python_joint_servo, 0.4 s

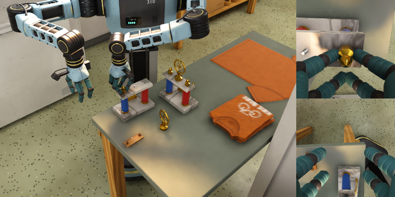R joints 101 67 -96 113 -84 93 16, 437 -282 240, 0 0 -100, -87 -49 0, 49, tips 19 -33 131, 19 33 131, -19 32 131, -19 -32 131. L joints 95 -7 -102 92 -85 77 36, 326 -125 153, -1 0 -100, 48 -88 0, 14, tips 19 15 129, 19 -15 130, -19 -4 131, -19 5 131. Torso joints 756. Base. Camera 1320 -154 985, -73 11 -67, 15 99 0
right.servo_j([1.761, 1.167, -1.669, 1.967, -1.474, 1.615, 0.287])
right.gripper.move(0.049)
right.move_thumb(0.019, -0.033, 0.131)
right.move_index(0.019, 0.033, 0.131)
right.move_middle(-0.019, 0.032, 0.131)
right.move_ring(-0.019, -0.032, 0.131)
left.servo_j([1.657, -0.122, -1.786, 1.607, -1.487, 1.339, 0.637])
left.gripper.move(0.014)
left.move_thumb(0.019, 0.015, 0.129)
left.move_index(0.019, -0.015, 0.130)
left.move_middle(-0.019, -0.004, 0.131)
left.move_ring(-0.019, 0.005, 0.131)
torso.move(0.756)
base.move(0.000, 0.000, 0.000)

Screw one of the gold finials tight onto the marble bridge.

right.servo_j([1.761, 1.166, -1.670, 1.968, -1.474, 1.615, 0.288])
right.gripper.move(0.050)
right.move_index(0.019, 0.032, 0.132)
left.servo_j([1.655, -0.099, -1.780, 1.639, -1.499, 1.347, 0.274])
left.gripper.move(0.000)
left.move_thumb(0.019, -0.006, 0.119)
left.move_index(0.019, 0.018, 0.110)
left.move_middle(-0.019, 0.031, 0.104)
left.move_ring(-0.019, -0.029, 0.106)
